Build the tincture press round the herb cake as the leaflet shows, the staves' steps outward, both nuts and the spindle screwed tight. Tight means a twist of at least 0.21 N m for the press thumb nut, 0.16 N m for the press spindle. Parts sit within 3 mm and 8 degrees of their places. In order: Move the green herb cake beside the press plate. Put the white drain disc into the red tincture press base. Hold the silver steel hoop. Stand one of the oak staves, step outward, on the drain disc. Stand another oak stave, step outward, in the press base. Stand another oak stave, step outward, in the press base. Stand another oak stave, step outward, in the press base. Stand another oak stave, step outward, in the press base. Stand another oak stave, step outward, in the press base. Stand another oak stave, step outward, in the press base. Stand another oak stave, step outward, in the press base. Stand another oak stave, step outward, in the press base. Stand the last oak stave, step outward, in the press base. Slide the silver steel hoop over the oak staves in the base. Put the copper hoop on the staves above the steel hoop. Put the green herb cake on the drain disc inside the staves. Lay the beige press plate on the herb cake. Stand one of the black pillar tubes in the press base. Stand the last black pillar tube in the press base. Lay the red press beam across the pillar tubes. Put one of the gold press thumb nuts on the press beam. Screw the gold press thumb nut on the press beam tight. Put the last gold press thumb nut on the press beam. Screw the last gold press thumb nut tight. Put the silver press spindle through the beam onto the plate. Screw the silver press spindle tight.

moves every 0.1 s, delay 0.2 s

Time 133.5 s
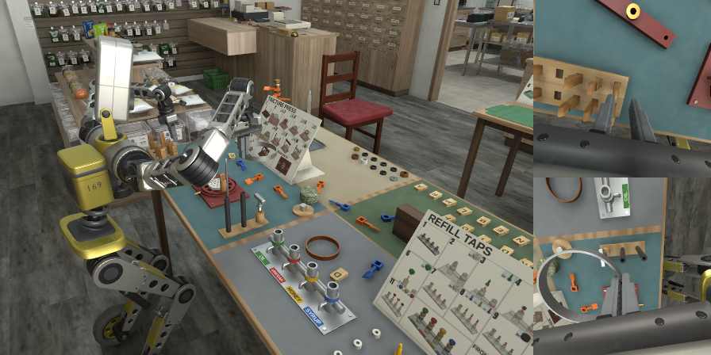C528 R482631527500600500421500439003e456610468 L394670656511599506550500414023e317618667

L474503544498499504500
L477503544498500504500
L476503545499500504500
L476504544499500504500
L479507537499500503500
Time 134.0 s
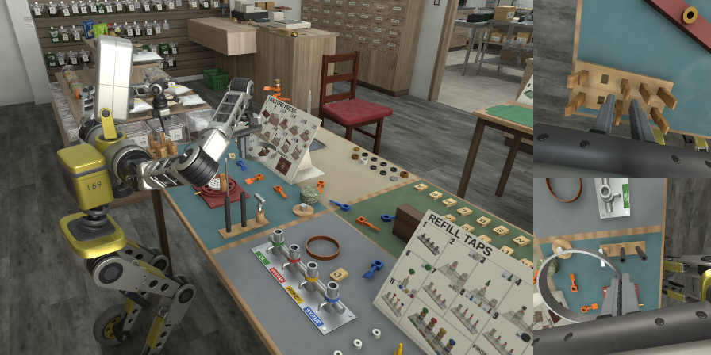C528 R482631527500600500421500439003e456609468 L380672679505600502551499414023e307625665

L484512528499500502500
L492518516e500501500
L498523507501500501500
L501519502
L500513500
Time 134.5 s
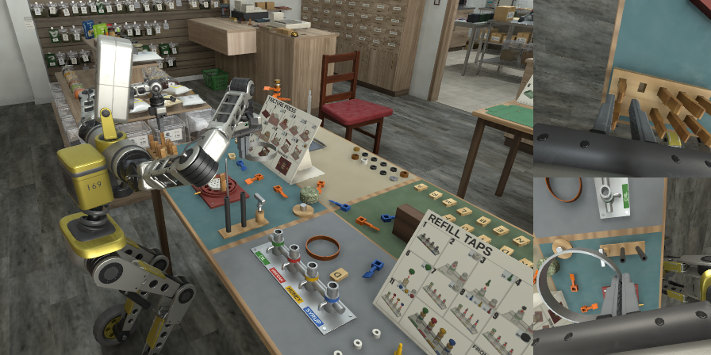C528 R482631527500600500421500439003e456609468 L370678696500600499551499414023e305628665

L500506500
hold
hold
L500500500500500500477
hold
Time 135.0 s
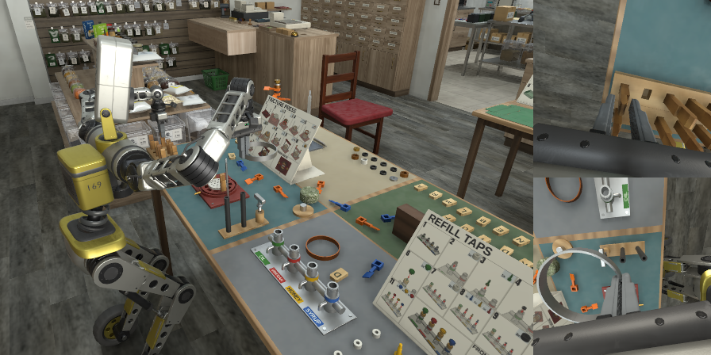C528 R482631527500600500421500439003e456609468 L370684697500600500550500414023e305629666

hold
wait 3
L500494500
L500486500
L501474499
L500465499
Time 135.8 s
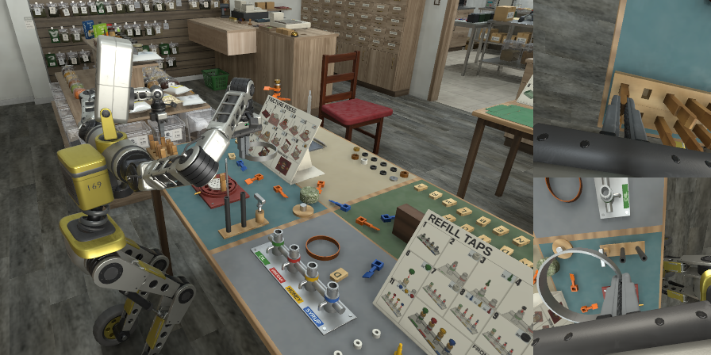C528 R482631527500600500421500439003e456609468 L370683697500600500551500414008e305629665

L500457500
L500455499500499500500
L505462492500496500500
L509474484500491500500
L514486476500487500500
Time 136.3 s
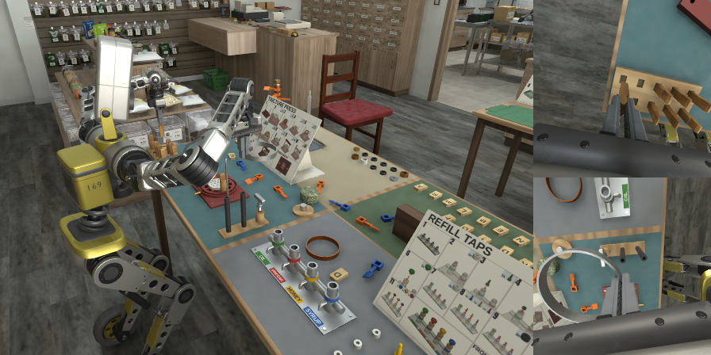C528 R482631527500600500421500439003e456609468 L370664697500600500551500414008e307624665

L518494471500484500500
L519498468499482500500e508490499
L519498468499482500500
L519497469500482500500
L519497468500482500500
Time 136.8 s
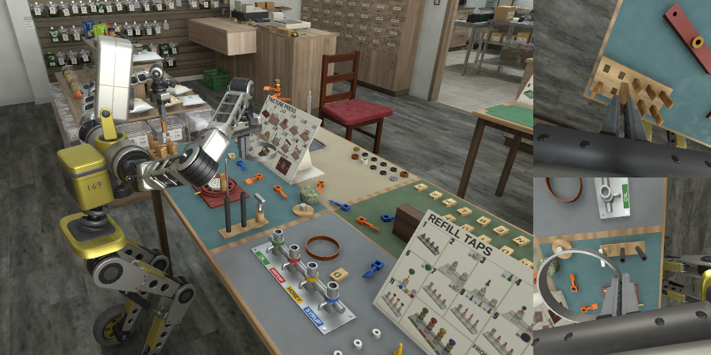C528 R482631527500600500421500439003e456610468 L378657684500600500570500429008e311620665

L519498466499481500500
L518499466499481499500
L517499470500482499500e513486498
L516499473500482500500
L515500474500482500500
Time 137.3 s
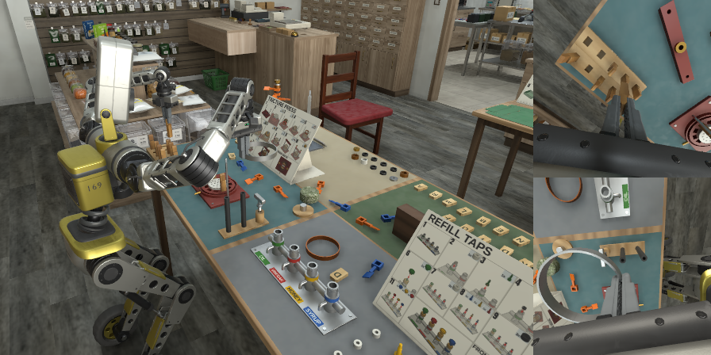C528 R482631527500600500421500439003e456610468 L388655667500600500590500456008e317614665

L514501475499482500500
L514501476499482499500
L515501476500482499500
L515500476500482500500e517485493
L516500476500482500500
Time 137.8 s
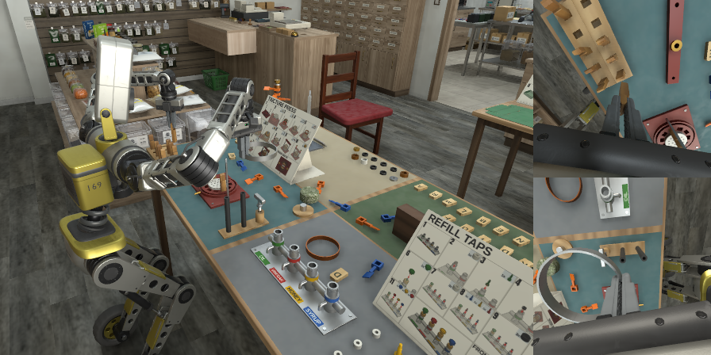C528 R482631527500600500421500439003e456609468 L396655653500600500599500488008e325608664

L517499475500481500500
L518499473500482500500
L517500474500482500500
L516500475500482499500
L515500475499482499500e518485488
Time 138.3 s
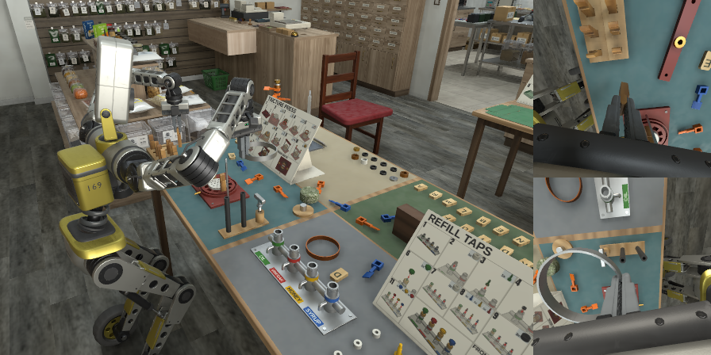C528 R482631527500600500421500439003e456610468 L405655640499600500598500521008e336600660

L515500474499482500500
L514501473500482500500
L514502473500482500500
L514501475500482499500
L515501476500482499500
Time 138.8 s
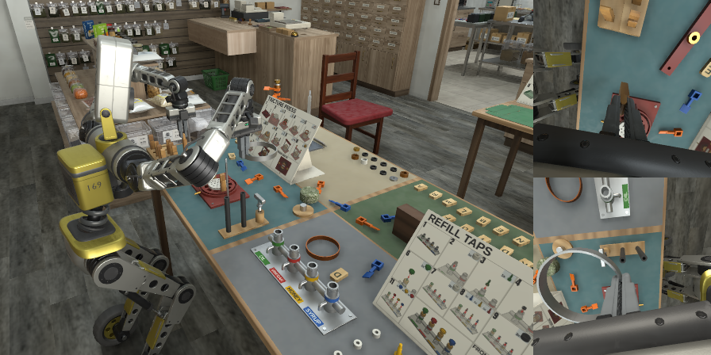C528 R482631527500600500421500439003e456609468 L413656626499600500585501552008e347593653

L516500476500482500500
L517500475500482500500e520489478
L520499478500482500500
L524499482500482500500
L528498486499482500500
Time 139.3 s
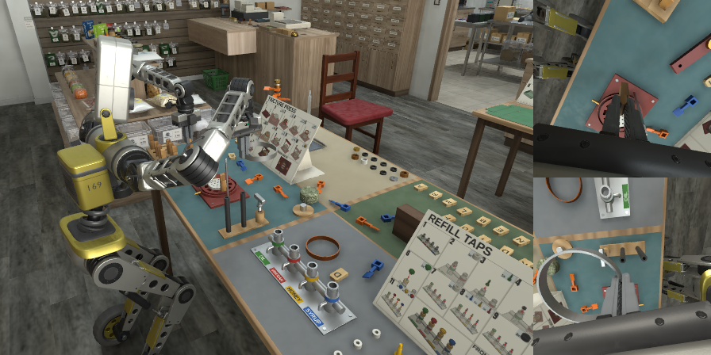C528 R482631527500600500421500439003e456609468 L422656613500600500563500577008e358588644

L530498488500482499500
L532499490500482499500
L533501491500482499500
L533506497500483500500
L530512503500485500500
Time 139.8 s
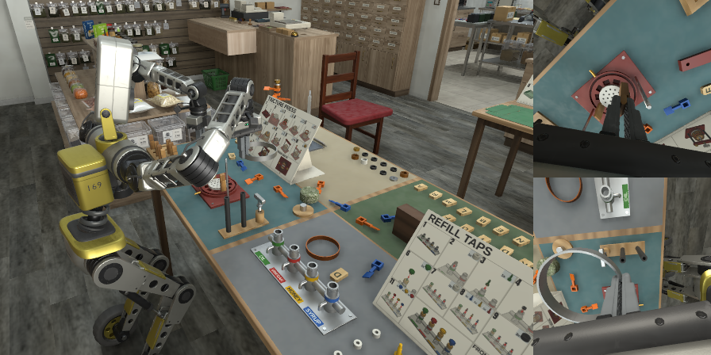C528 R482631527500600500421500439003e456609468 L436655605500600500534500594008e372587633

L523524508500489499500e519513493
L515534510500493499500
L506537508
L500542506500499501500
L496548503
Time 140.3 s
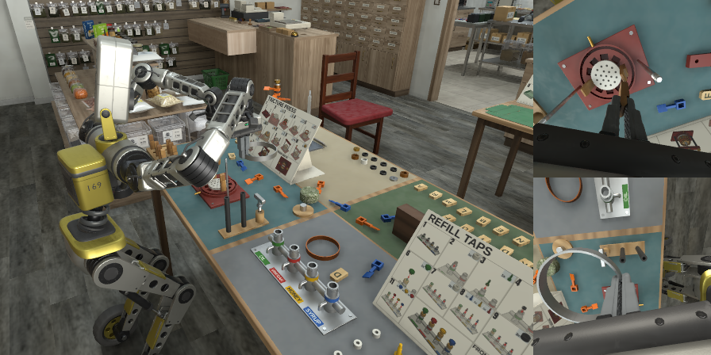C528 R482631526500600500421500439003e456609468 L451662606501600500511500599009e383593628

L502502502500500500500
hold
hold
hold
hold
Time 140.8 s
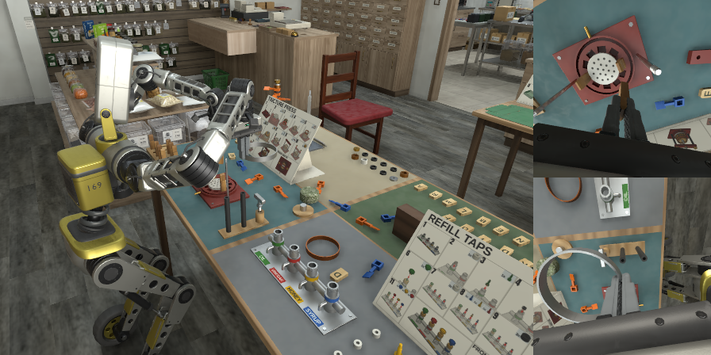C528 R482632527500600500421500439003e456610468 L453663608504600500508500600008e383594628

hold
hold
hold
hold
hold
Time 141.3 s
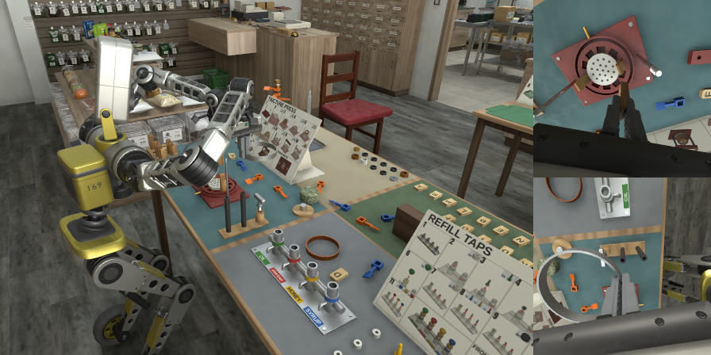C528 R482631527500600500421500439003e456609468 L453663608504600500509500600008e383594629

L501500500500501500500
L502500499500504500500
L503501499500508500500
L504502498499513500500
L505502498499516499500
L506502498500517499500
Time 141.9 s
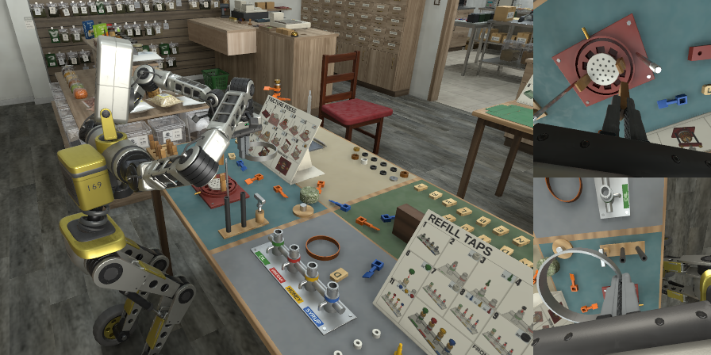C528 R482631527500600500421500439003e456609468 L454663608504600500515500599008e383594629

L506501497500517499500
L505502497499517499500
L505502498499517499500
L505501498500517499500
L505503497500517499500
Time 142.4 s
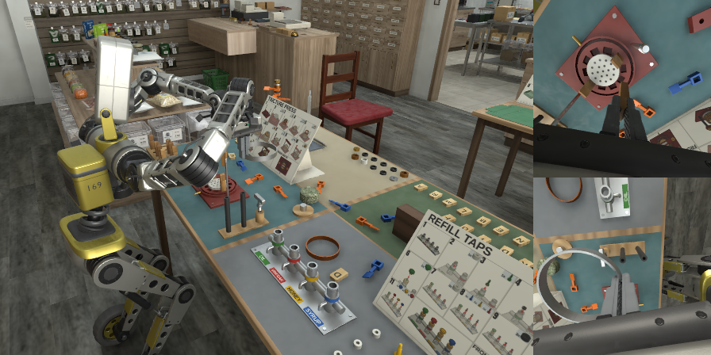C528 R482631527500600500421500439003e456609468 L456664606505600497544501590008e386598630

L503510497500513499500e505505500
L501518498500508500500
L500522499500504500500
L500524501
L500521502
